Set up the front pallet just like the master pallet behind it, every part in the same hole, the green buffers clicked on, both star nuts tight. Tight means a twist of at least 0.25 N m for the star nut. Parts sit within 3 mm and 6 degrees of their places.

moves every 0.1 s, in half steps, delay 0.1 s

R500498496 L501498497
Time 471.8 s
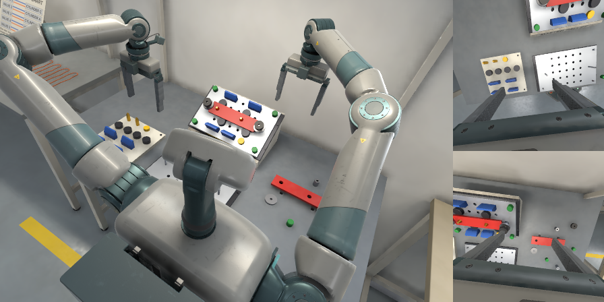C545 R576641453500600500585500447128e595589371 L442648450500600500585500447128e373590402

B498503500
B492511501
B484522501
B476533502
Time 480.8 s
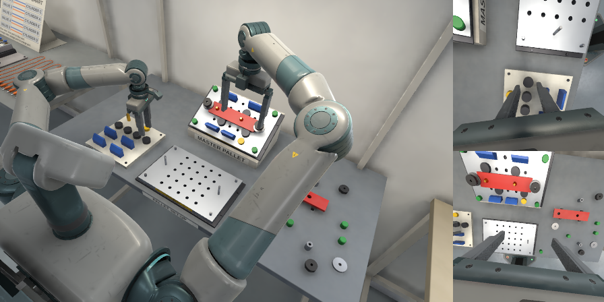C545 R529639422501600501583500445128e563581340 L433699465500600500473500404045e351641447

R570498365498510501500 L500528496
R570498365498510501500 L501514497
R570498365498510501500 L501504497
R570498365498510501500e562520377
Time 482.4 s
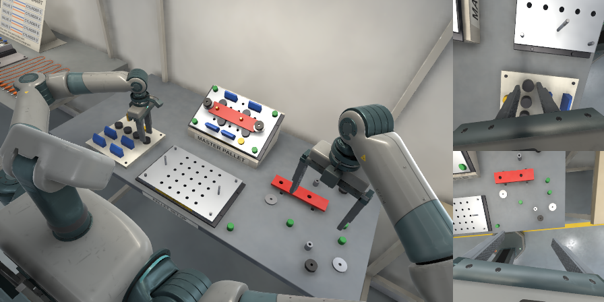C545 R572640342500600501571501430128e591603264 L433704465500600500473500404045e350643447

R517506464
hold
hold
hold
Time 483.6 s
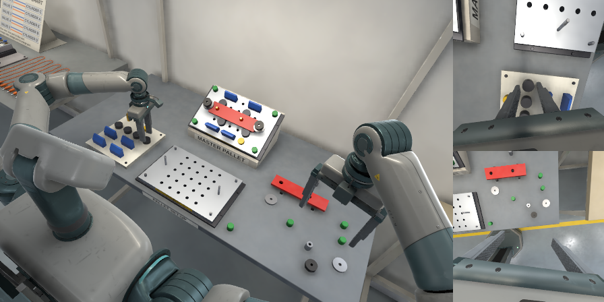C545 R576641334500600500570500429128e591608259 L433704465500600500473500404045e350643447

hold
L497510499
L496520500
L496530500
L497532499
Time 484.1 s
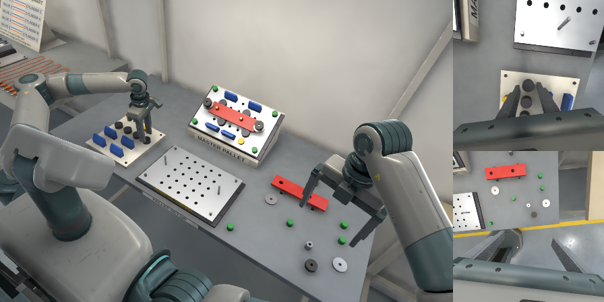C545 R576641334500600500570500429128e591608259 L433706465500600500473500404045e350644447

L497526499
L500516500
L499508498
hold
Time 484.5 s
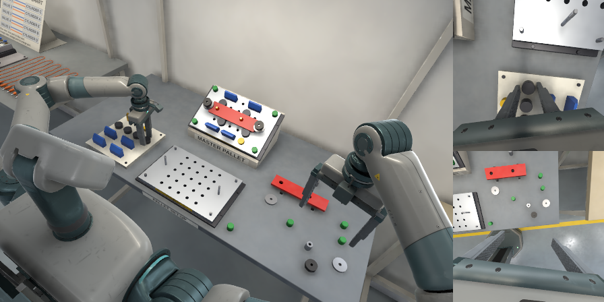C545 R576641334500600500570500429128e591608259 L433710466500600500473500404045e350646447

hold
L497498499500500500460
L497498499500500500460
L497498499500500500460
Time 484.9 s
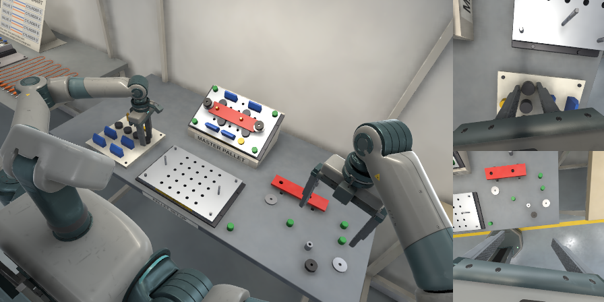C545 R576641334500600500570500429128e591608259 L433710466500600500473500404035e350646447

L499498498500500500490
L499498498500500500490
L499498498500500500490
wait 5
L499478498
L502456499
L521434508
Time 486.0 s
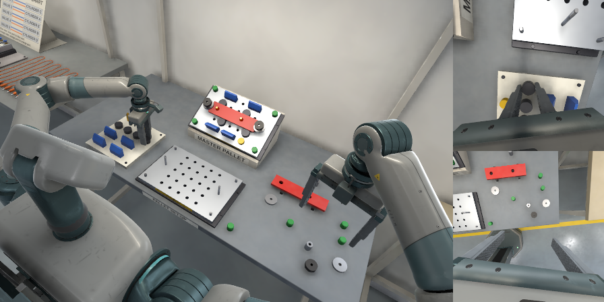C545 R576641334500600500570500429128e591608259 L433708465500600500473500404035e350645447

L546426515
L583434514
L612450506e613470534
L627468482
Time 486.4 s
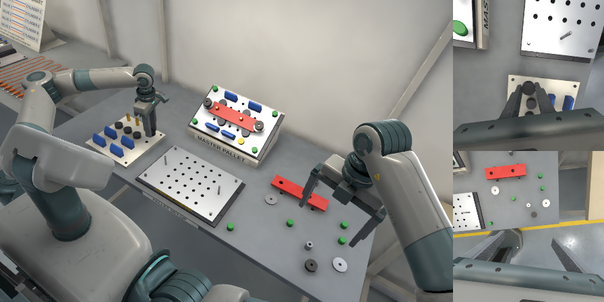C545 R576641334501600500570500429128e591608259 L441699468500600499473499404035e356642449

L628480453
L617488423
L601494401
L588496386
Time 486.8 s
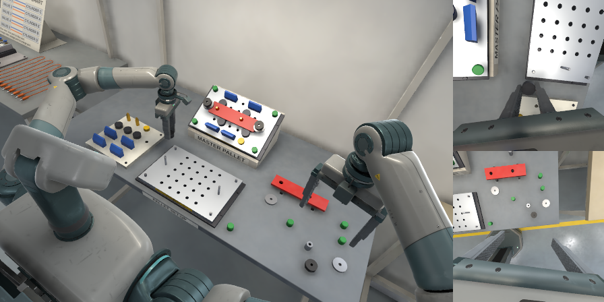C545 R576641334500600500570500429128e591608259 L464696458499600500473500404035e379638454

L577498377e587494506
L573498372e590490502
L570498371e591488499
L568498370
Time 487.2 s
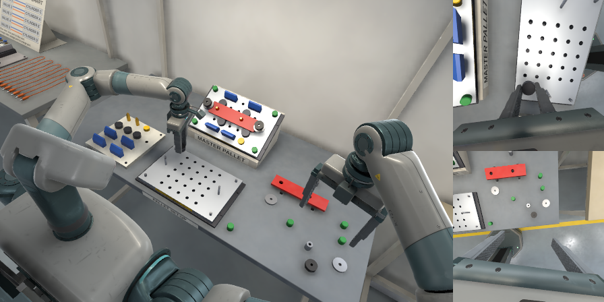C545 R576641334500600500570500429128e591608258 L475696441500600500473500404035e390637455

L568498370
L568498370
L567502373
L564506376
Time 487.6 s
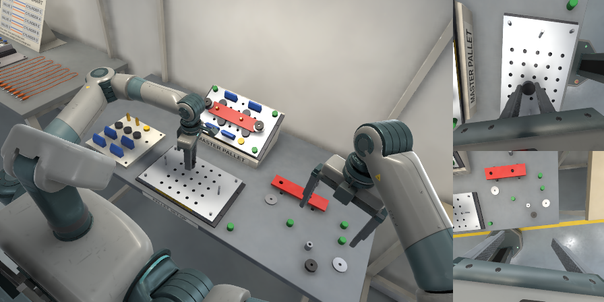C545 R576641334500600500570500429128e591608258 L487696420500600500473500404035e407636454

L559512385
L549520402
L539528424
L522532451
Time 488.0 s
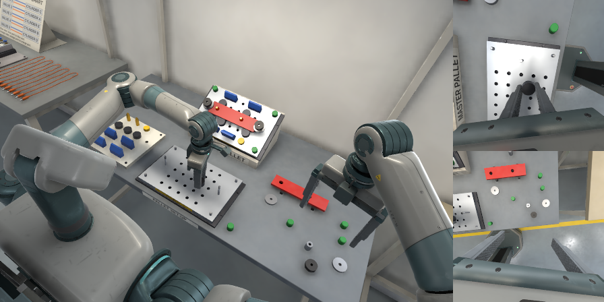C545 R576641334500600500570500429128e591608259 L497699400499600500473500404035e428637449

L510530474
L502520490
hold
hold
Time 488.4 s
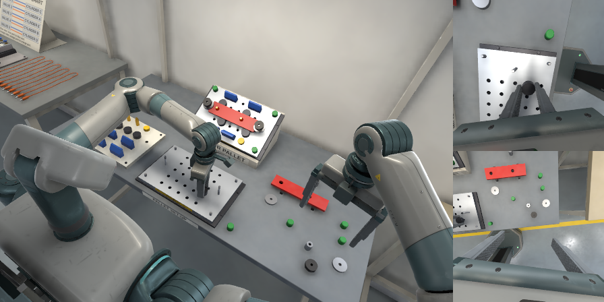C545 R576641334500600500570500429128e591608259 L499703397500600500473500404035e431640448

hold
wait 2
L496500500
L496502500
L496506500e498500501
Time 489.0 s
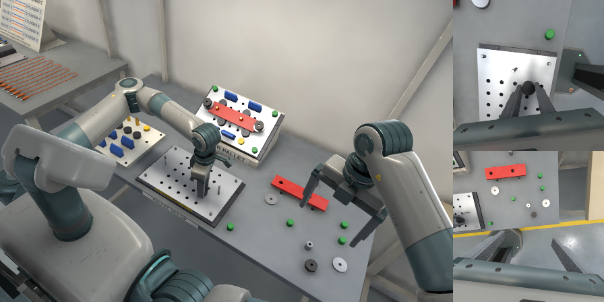C545 R576641334500600500570500429128e591608259 L499704397500600500473500404035e431640448

L497510499
L497512499
L499512498
L497512499
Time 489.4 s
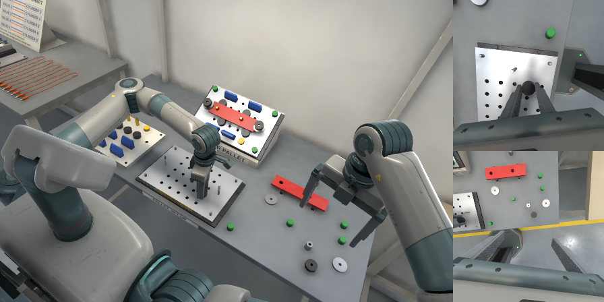C545 R576641334500600500570500429128e591608259 L499706397500600500473500404035e431640448

L499512498
L499512498
L499510498
hold
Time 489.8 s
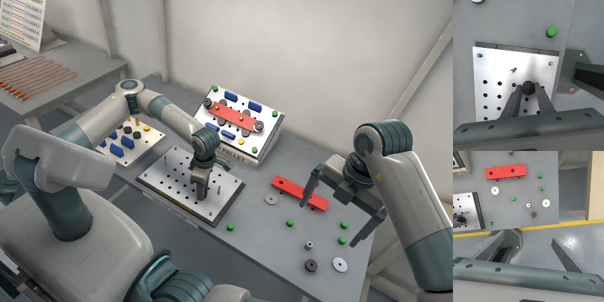C545 R576641334500600500570500429128e591608259 L499708397499600500473500404035e431642448

hold
hold
L497502499500500500510
L497498499
hold
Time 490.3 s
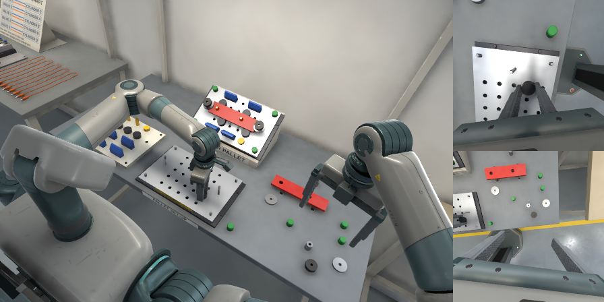C545 R576641334500600500570500429128e591608259 L499708397500600500473500404045e431642448

hold
hold
hold
hold
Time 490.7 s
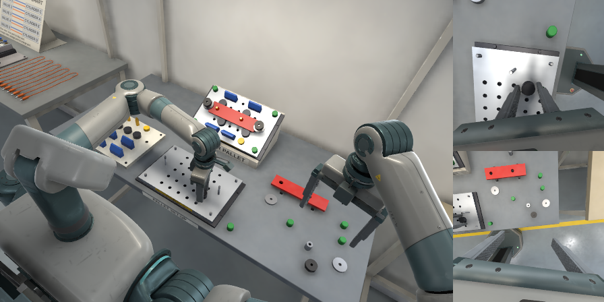C545 R576641334500600500570500429128e591608259 L499708397500600500473500404045e431642448

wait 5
L496498502
hold
hold
hold
hold
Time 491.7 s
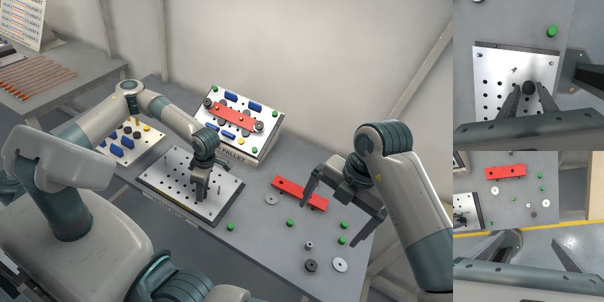C545 R576641334500600500570500429128e591608259 L498708398500600500473500404045e430642448

L496480500
L493462505
L484452524
L471456548
L454468579
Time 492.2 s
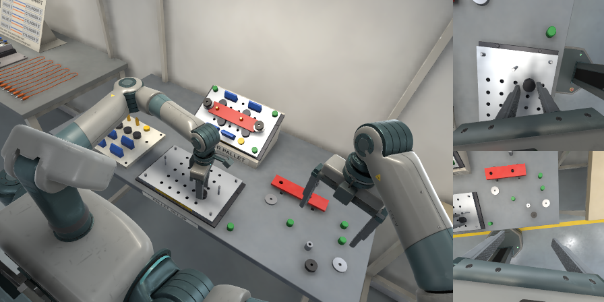C545 R576641334500600500570500429128e591608259 L498704399500600500473500404045e429639448

L438478603
L431486617
L429492623
L429496623e385500517
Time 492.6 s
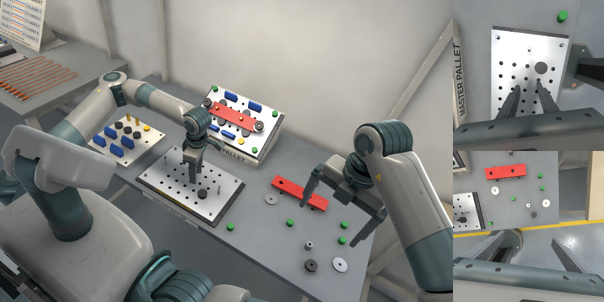C545 R576641334500600500570500429128e591608259 L488699416500600500473500404045e410638453

L428498625
L428498625
L426498626
L425498624
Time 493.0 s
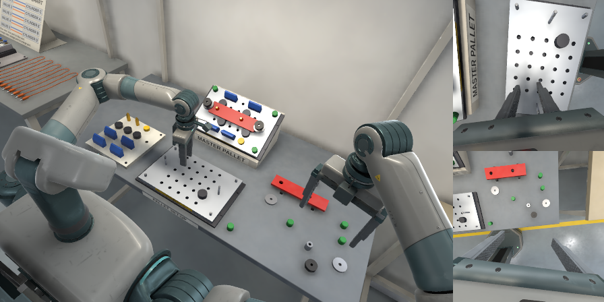C545 R576641334500600500570500429128e591609259 L477699436500600499473499404045e393639455

L423500623
L418498618502500499500
L411498611e415500491
L399498599
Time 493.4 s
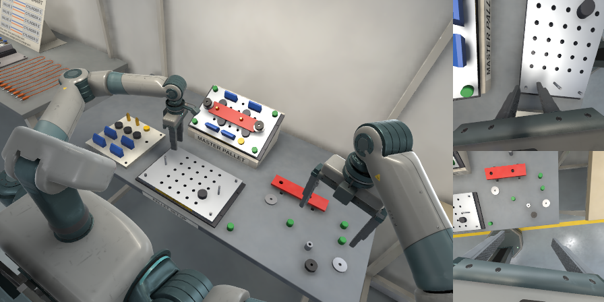C545 R576641334500600500570500429128e591609259 L467699454500600499472499404045e382640455

L387498586
L375500568
L367502551
L368504531
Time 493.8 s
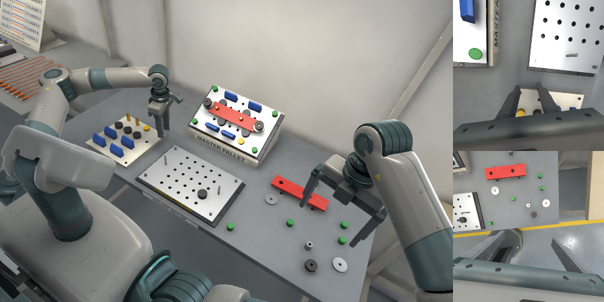C545 R576641334500600500570500429128e591609259 L447699470500600500472500404045e362641451

L374506516
L390512502e410502463
L409516496e427506468
L439520494e450504476
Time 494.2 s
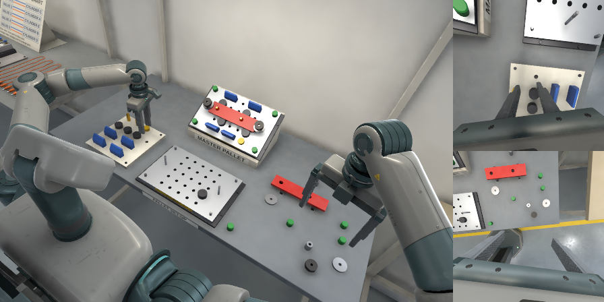C545 R576641334500600500570500429128e591609259 L427701473500600500472500404045e345642445

L465520495
L485516496
L495508498
hold
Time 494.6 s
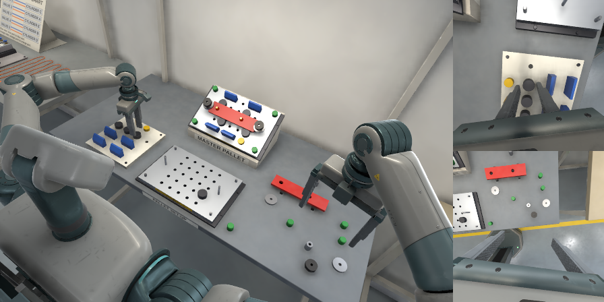C545 R576641334500600500570500429128e591608259 L421704473500600500472500404045e341643443

hold
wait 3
L501498497
hold
hold
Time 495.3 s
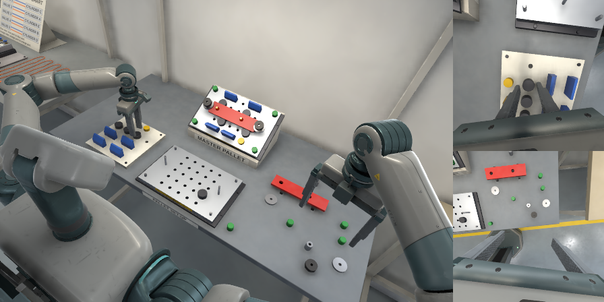C545 R576641334500600500570500429128e591608259 L421704473500600500473500404045e341643443

hold
L499508498
L499520498
L497530499
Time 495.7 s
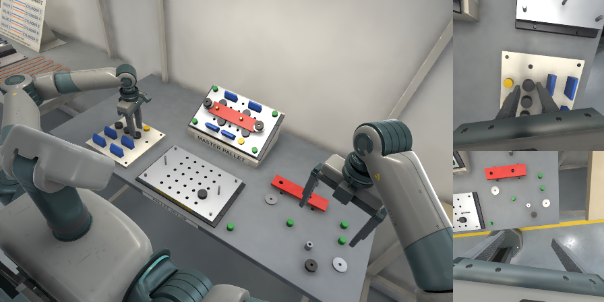C545 R576641334500600500570500429128e591608259 L421705472500600500473500404045e342643443

L497532499
L497526499
L499516498
hold
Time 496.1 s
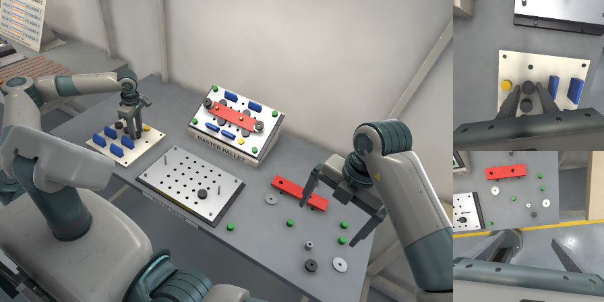C545 R576641334500600500570500429128e591608259 L421710473500600500473500404045e341645443

L499502498
L499500498
L499500498500500500460
L499498498500500500460
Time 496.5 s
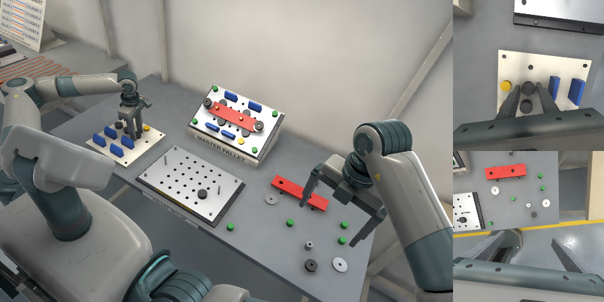C545 R576641334500600500570500429128e591608259 L421711473500600500473500404035e341646443

L499498498500500500465
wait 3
L499478498
L504458498
L522434501
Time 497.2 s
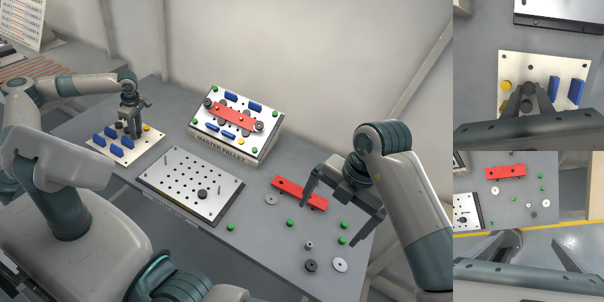C545 R576641334500600500570500429128e591608259 L421708473500600500473500404035e342645443

L545426502
L581434502
L611450500e603476542
L629468490e621476543
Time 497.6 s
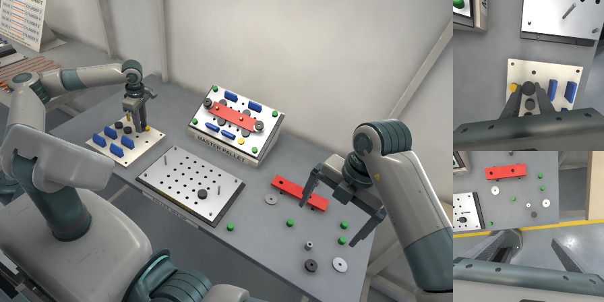C545 R576641334501600500570500429128e591608259 L429699473500600500473500404035e347642446

L636480478
L634488461
L630492448
L623496431
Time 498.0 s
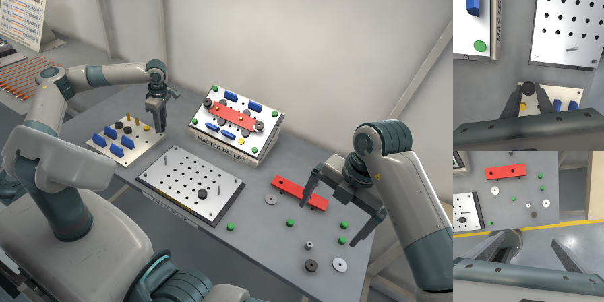C545 R576641334500600500570500429128e591609259 L454696468499600500473500404035e371638453

L615498419
L605498406e604494509
L599498398e598494505
L592498390e598488501
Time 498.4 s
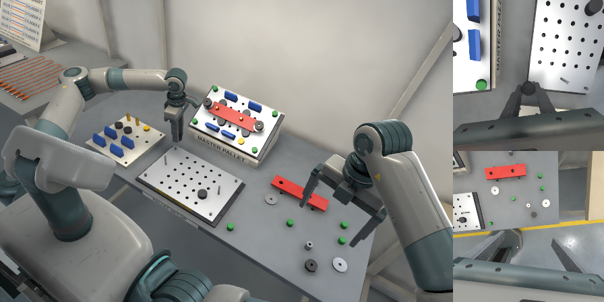C545 R576641334500600500570500429128e591608259 L472696454499600500473500404035e388638455

L589498389
L587500388
L587502388
L582506392
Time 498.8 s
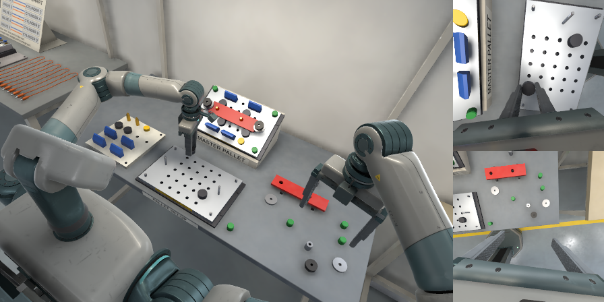C545 R576641334500600500570500429128e591608258 L486696439500600500473500404035e400636455

L576512399
L562520416
L548528435
L528532459
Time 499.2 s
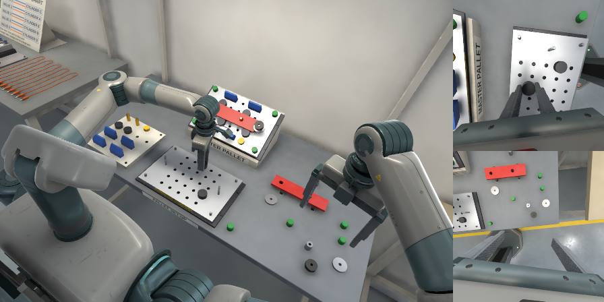C545 R576641334500600500570500429128e591608259 L499699422499600500472500404035e419638451

L513530479
hold
hold
hold
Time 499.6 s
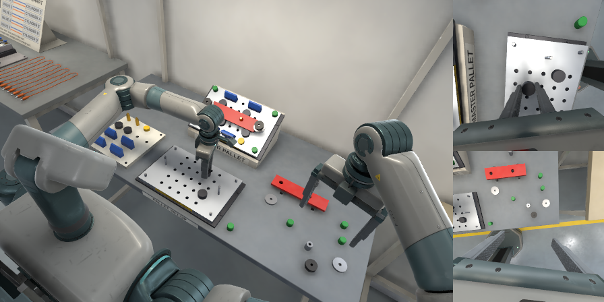C545 R576641334500600500570500429128e591608259 L501703419500600500473500404035e422641451

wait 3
L496498502
hold
hold
L496498500
hold
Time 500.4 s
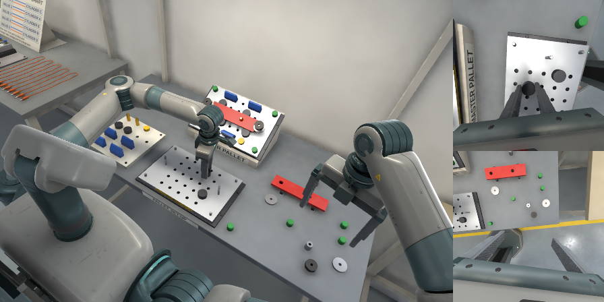C545 R576641334500600500570500429128e591608259 L501704420500600500473500404035e422641451

hold
L496498500502500504500
L496498500503500512500
L496498500504500514500
L497500499
L497502499
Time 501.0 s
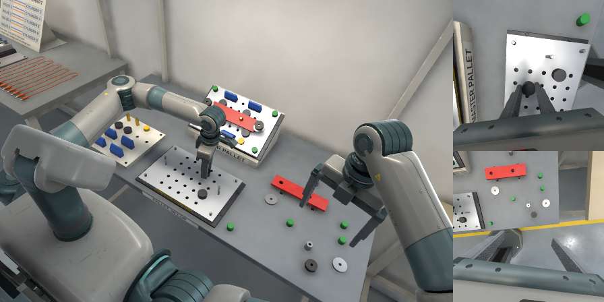C545 R576641334500600500570500429128e591608259 L500704420495600501473500404035e424640450

L496506500
L496510500
L497512499
L497512499e502500499
